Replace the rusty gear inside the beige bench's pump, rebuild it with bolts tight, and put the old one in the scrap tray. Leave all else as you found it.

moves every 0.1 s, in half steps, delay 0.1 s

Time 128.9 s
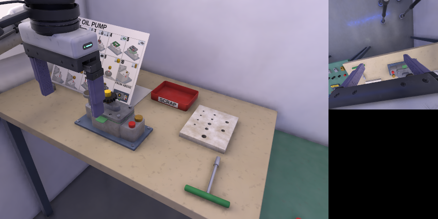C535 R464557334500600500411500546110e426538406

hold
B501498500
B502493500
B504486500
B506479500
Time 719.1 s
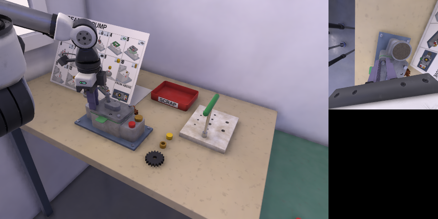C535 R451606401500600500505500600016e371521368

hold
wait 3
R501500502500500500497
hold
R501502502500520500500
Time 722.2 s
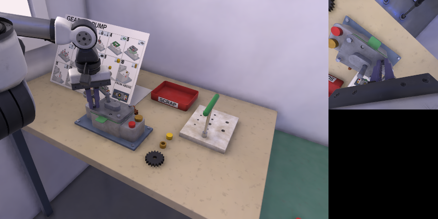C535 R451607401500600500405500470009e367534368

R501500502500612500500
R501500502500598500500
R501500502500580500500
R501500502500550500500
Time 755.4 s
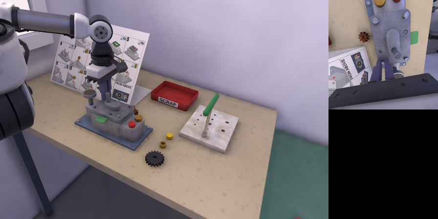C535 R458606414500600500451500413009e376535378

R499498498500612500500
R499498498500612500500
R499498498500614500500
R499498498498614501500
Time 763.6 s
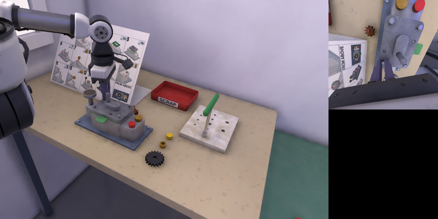C535 R458606414500600500483500401009e376534378

R501502497498612501500
R499502498498612501500
R499502498500612500500
R499500498500614500500
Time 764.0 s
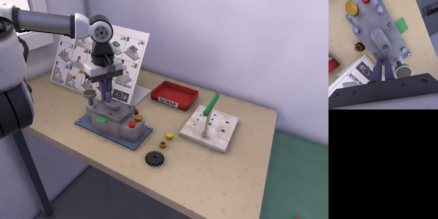C535 R458606414500600500418500443009e376536379

R499500498498614501500
R499500498498612501500
R499500498500598500500e500514500
R500500500500580500500
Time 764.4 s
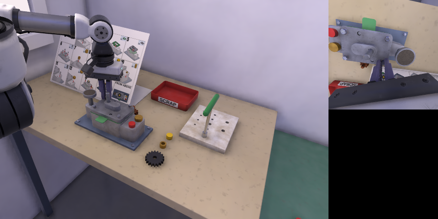C535 R458606414500600500402500517009e376537379

R500500500500550500500
hold
hold
hold
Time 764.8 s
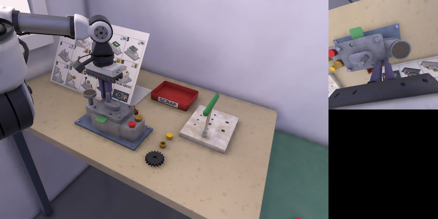C535 R458606414500600500411500545009e375539378

R500500500500500500508
hold
hold
hold
hold
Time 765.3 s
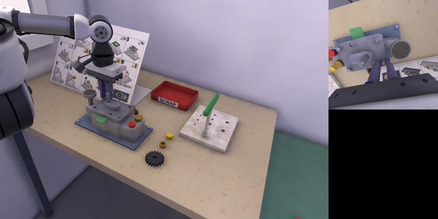C535 R458606414500600500411500546017e375539378

R499500498
R499500498500490500500
R500500500500466500500
R501500502500438500500
R500500500500410500500
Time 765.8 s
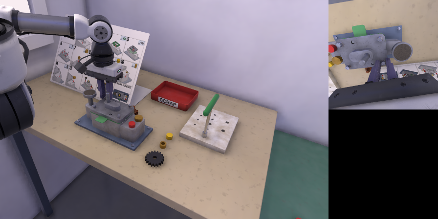C535 R458606414500600500405500531017e375539378

R500500500500394500500
R500500500500388500500
R500500500500388500500
R500500500499388498500
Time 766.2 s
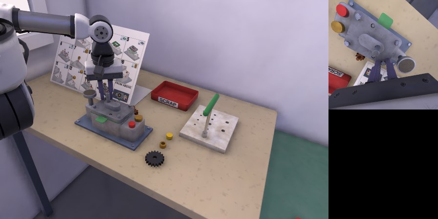C535 R458606414500600500408500460017e376537379

R500500500499388498500e500498500
R500500500500388500500
R502500499500388500500
R502502499500388500500
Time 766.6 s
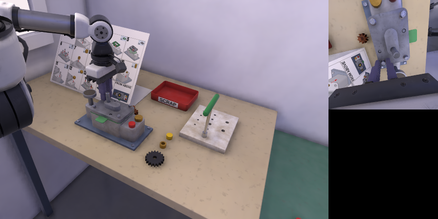C535 R458606414500600500464500407017e376535379

R500500500500386500500
R500500500500386500500
R500498500500388500500
R500500500500388500500
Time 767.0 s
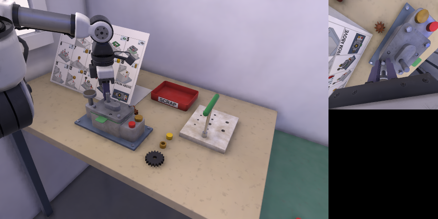C535 R458606414500600500542500409017e377533379

R500500500500388500500
R500500500500388500500e502494499
R500500500500388500500
R500500500500386500500
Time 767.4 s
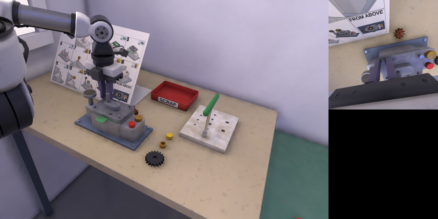C535 R458606414500600500590500456017e377530379

R500500500500386500500
R498500501500388500500
R498500501500388500500
R498500501500388500500
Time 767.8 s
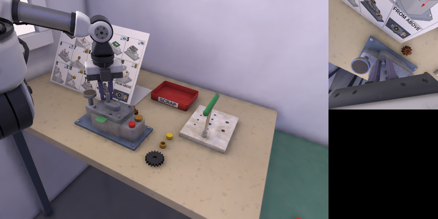C535 R458606414500600500590500543017e378527378

R500500500500388500500e504488500
R500500500500388500500
R500500500500394500500
R500498500500410500500
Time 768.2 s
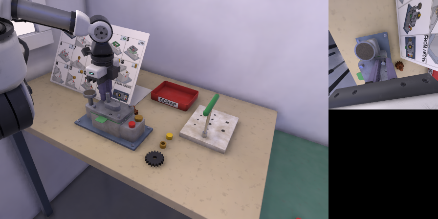C535 R458607414500600500533500594017e378524378

R502498499500434500500
R502500499500466500500
hold
hold
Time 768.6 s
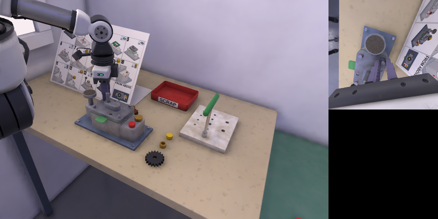C535 R458606414500600500495500600017e379521378

R500500500500500500483
hold
hold
hold
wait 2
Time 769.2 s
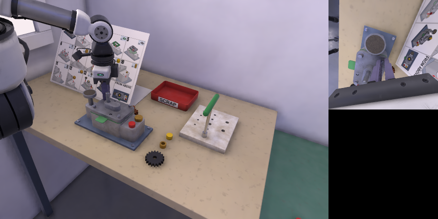C535 R458606414500600500495500600009e380521378

R500500500500502500500
R500500500500522500500
R500500500500550500500
R500500500500580500500
R500500500500602500500e495522503
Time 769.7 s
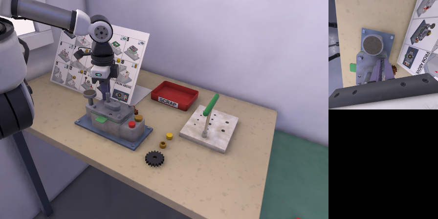C535 R458606414500600500511500599009e379522378

R500500500500614500500
R500500500500618500500
R500500500500620500500
R500500500500620500500
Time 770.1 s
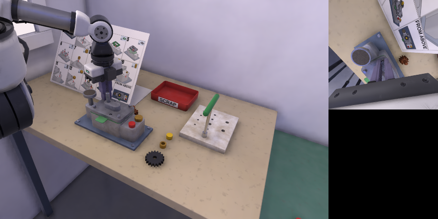C535 R458606414500600500576500564009e378526378

R500500500500620500500
R500500500500618500500e496520500
R498500501500618500500
R498500501500618500500
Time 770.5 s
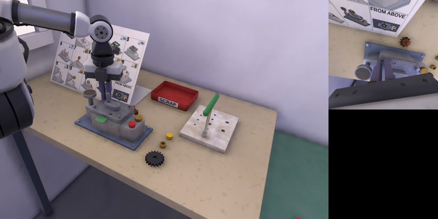C535 R458606414500600500599500486009e377529378

R500500500500620500500
R500500500500620500500
R500500500500620500500
R500500500500618500500
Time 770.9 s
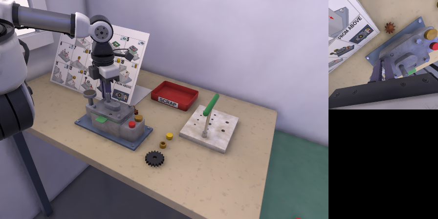C535 R458606414500600500556500417009e377532378

R498502501500616500500
R497502499500612500500
R497502499500600500500
R497502499500588500500
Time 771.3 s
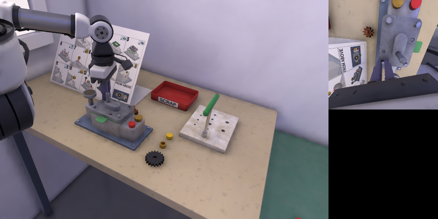C535 R458607414500600500478500403009e376534379

R498502501500574500500
R500502500500564500500
R500502500500554500500
R500502500500546500500
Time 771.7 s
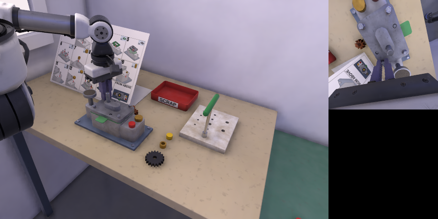C535 R458607414500600500434500425009e376536378

R500502500500538500500
R498500501500532500500
R498500501500530500500
R500500500500530500500
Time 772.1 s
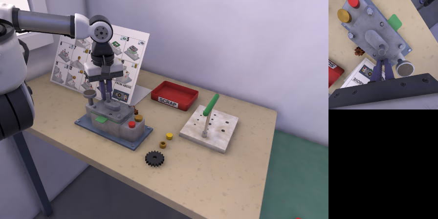C535 R458607414500600500413500451009e376536378

R500500500500524500500
R500500500500516500500
R500500500500510500500
R500500500500508500500
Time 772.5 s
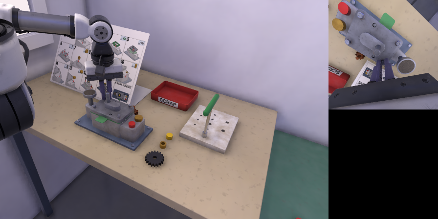C535 R458607414500600500406500466009e376537378

R500500500500508500500
R500500500500500500500
hold
hold
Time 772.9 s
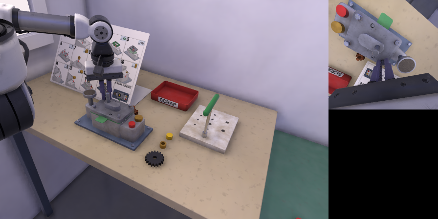C535 R458607414500600500405500469009e376537378

hold
hold
R500500500500500500515
R500500500500500500510
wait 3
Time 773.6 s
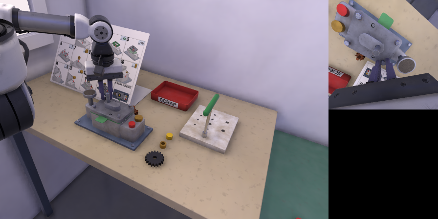C535 R458607414500600500405500468019e376537378

hold
R500496500
R501490502
R501480502
R501474502500496500500
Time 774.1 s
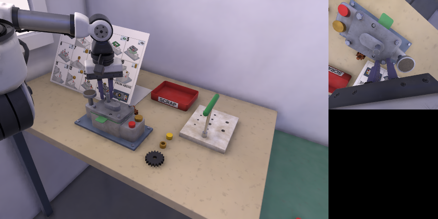C535 R458605415500600500405500468019e376536378

R506472501500474500500
R512478500500448500500
R520486497500424500500
R522492498500406500500
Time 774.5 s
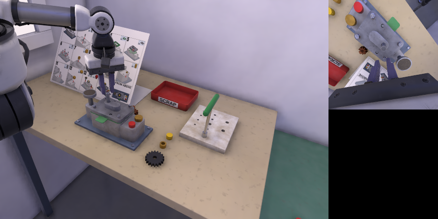C535 R459601415500600500412500452019e377533379

R524496497500398500500
R523498495500394500500
R523498495500394500500
R524498497500394500500
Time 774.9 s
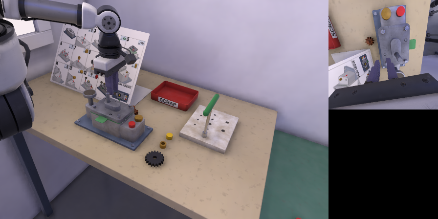C535 R464599414500600500472500404019e381529381

R525496499500396500500
R526496496500396500500
R525498494500394500500
R522500491502394499500
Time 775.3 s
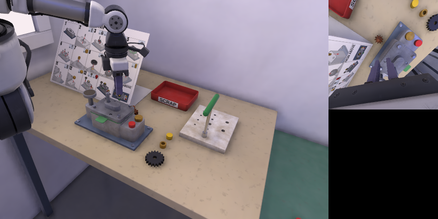C535 R469599413500600500544500410019e385524384

R520502487502396499500
R519502481500396500500e507508507
R516502481500394500500e504518510
R514504482500394500500
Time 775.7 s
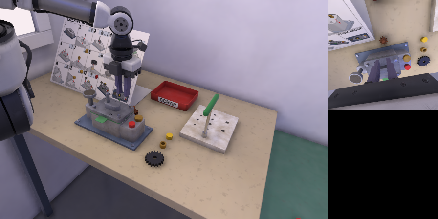C535 R474599410500600500593500463019e389520385

R514502482500394500500e512486504
R516502481500396500500e508510509
R517502482500396500500
R516504483500396500500
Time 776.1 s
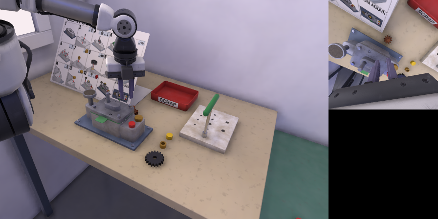C535 R477599406500600500594500535019e391521387

R514506484500398500500e517480504
R514508484500408500500
R510514489500442500500
R504518495
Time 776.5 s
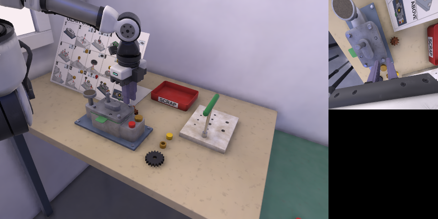C535 R480601403500600500551500586019e394519388

R502516499
R503512501
R501508502
R500506500
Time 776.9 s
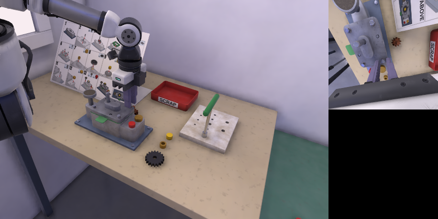C535 R480604403500600500548500588019e395519389

R498506501
R500506500
R501504502
R501504502
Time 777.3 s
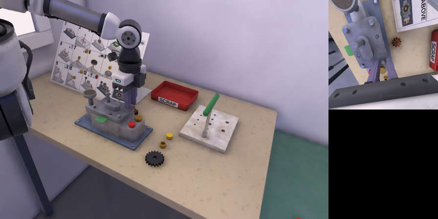C535 R480605403500600500548500588019e395520389

hold
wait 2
R498500501
R497500502500500500490
hold
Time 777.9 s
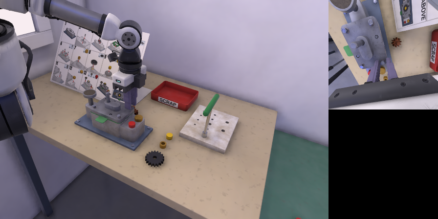C535 R480606403500600500548500588019e395520389

R497500499
hold
R501500502500498500497
hold
